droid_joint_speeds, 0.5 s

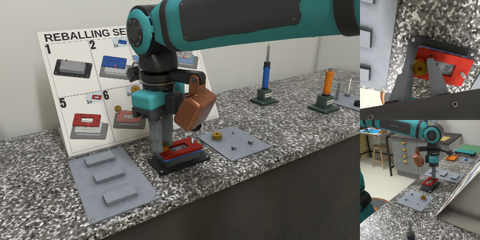R joints -27 -1 101 0 79 164, 585 269 957, 0 0 -100, 69 -73 0, 23. Camera 81 338 1228, 90 -19 -40, -22 -97 -3

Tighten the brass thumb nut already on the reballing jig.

[0.00, 0.00, 0.00, 0.00, 0.01, -1.78, 0.65]
